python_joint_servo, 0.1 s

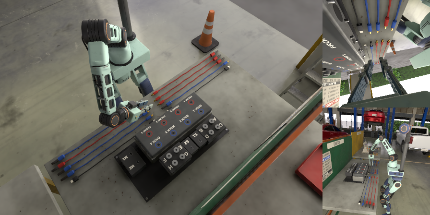R joints 38 39 2 106 32 80 24, 376 -69 172, -14 78 -61, -98 -18 0, 25. Torso joints 380. Base. Camera 881 -370 1161, -39 31 -87, 63 78 -1
arm.servo_j([0.669, 0.686, 0.035, 1.854, 0.567, 1.388, 0.416])
arm.gripper.move(0.025)
torso.move(0.380)
base.move(0.000, 0.000, 0.000)

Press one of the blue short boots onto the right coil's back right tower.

arm.servo_j([0.735, 0.773, 0.026, 1.870, 0.630, 1.361, 0.366])
